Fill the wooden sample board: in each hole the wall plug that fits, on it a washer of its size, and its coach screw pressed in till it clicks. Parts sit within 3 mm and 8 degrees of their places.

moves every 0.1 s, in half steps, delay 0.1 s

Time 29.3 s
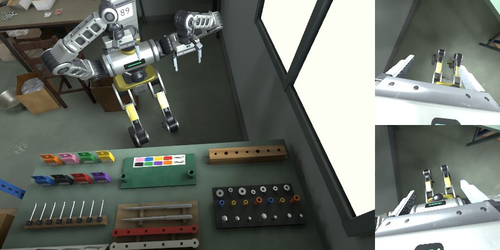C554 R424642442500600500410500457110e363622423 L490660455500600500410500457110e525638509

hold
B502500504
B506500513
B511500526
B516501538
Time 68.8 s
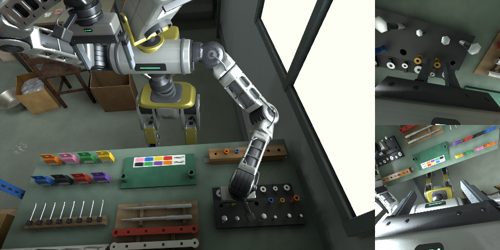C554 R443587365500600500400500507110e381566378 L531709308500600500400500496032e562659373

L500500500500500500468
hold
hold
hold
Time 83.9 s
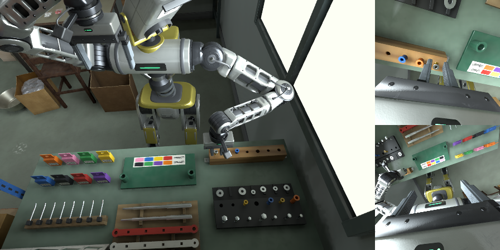C554 R443587365500600500400500507110e381566378 L518697354500600500400500496027e579651393

L504500427
L503500426
L503500426
L503502429
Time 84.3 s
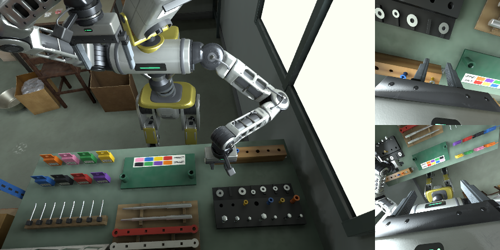C554 R443587365500600500400500507110e381566378 L519697336500600501400500496041e572656383

L500514432
L501530440
L502548457
L503558471
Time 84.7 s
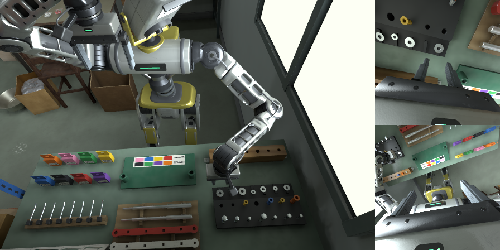C554 R443587365500600500400500507110e381566378 L520703323500600501400500496041e566659377

L501556483
L500542487
L499528492
L500516497
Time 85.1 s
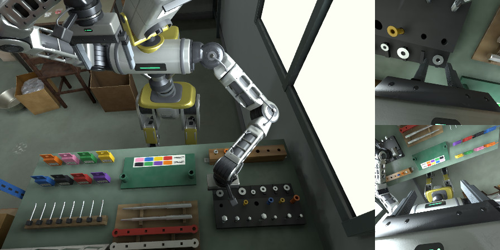C554 R443587365500600500400500507110e381566378 L520713320500600501400500496041e564662377

L501506498
L500502500
hold
hold
L500504500
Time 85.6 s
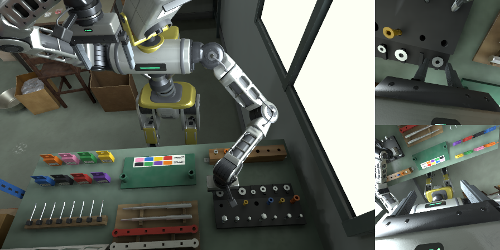C554 R443587365500600500400500507110e381566378 L520714320500600500400500496041e564662377

L499508502
L499514502
L499518502
L499514502
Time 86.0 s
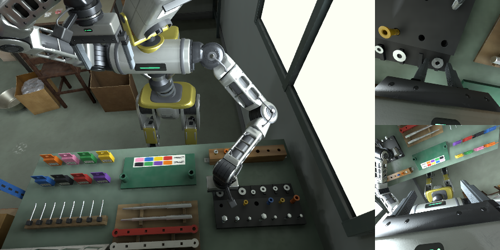C554 R443587365500600500400500507110e381566378 L520716320500600500400500496041e563662378

L499508502
L500504500
hold
hold
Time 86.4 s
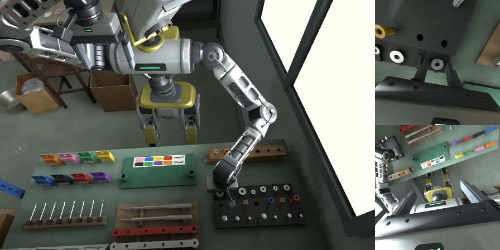C554 R443587365500600500400500507110e381566378 L520718321500600500400500496041e563663378

L500500500500500500460
hold
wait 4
L500492500
L500484500
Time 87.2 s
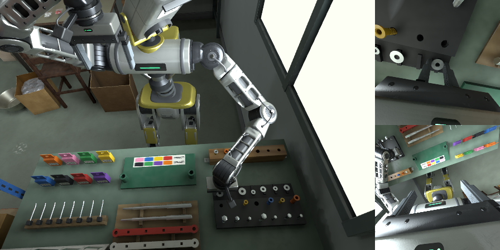C554 R443587365500600500400500507110e381566378 L520718321500600500400500496029e563663378

L500474500
L499464502
L501454508
L500448518
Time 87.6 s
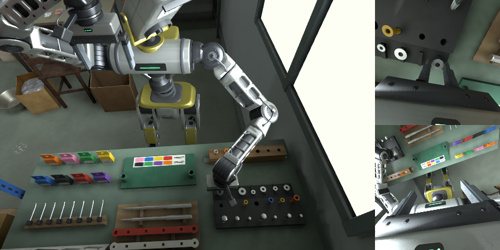C554 R443587365500600500400500507110e381566378 L519711321500600500400500496029e565661378

L498446533
L501448545
L507460556
L518470560
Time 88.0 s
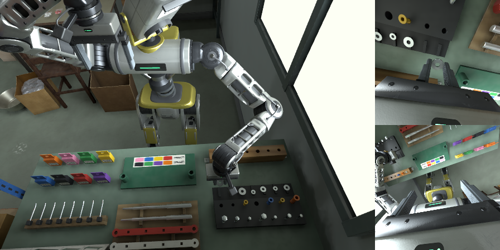C554 R443587365500600500400500507110e381566378 L519701327500600500400500496029e568658379

L528484563
L533494563
L534500565
L529504564
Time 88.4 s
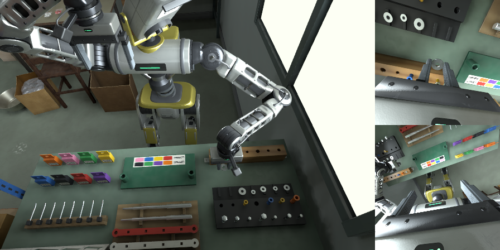C554 R443587365500600500400500507110e381566378 L525697341500600500400500496029e577652390

L519508561
L509510555
L504510545
L500508534
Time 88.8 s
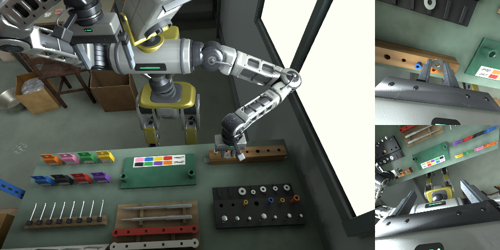C554 R443587365500600500400500507110e381566378 L529698355500600500400500496029e585641400

L499506523
L500504513
L500502506
hold
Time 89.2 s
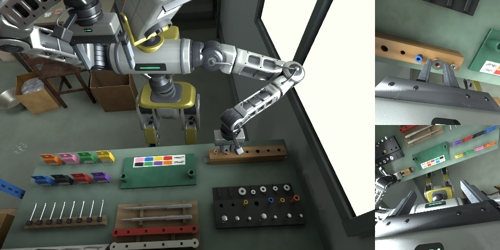C554 R443587365500600500400500507110e381566378 L529699360500600500400500496029e587636403

hold
hold
L502502501500498500500
L503506503
L503506503
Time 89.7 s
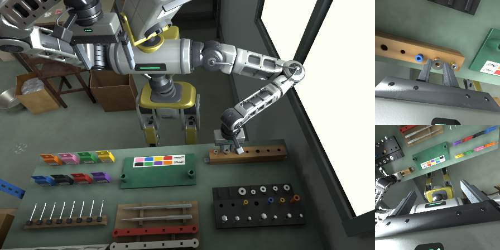C554 R443587365500600500400500507110e381566378 L529700361500600500400500495029e587636403

L502506501
hold
L500504500
L500504500
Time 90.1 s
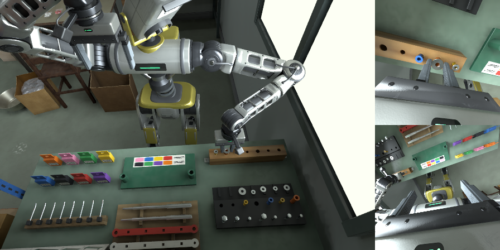C554 R443587365500600500400500507110e381566378 L530701361500600500400500495029e587636403

L500504500
L500504500
L500504500
L500500500
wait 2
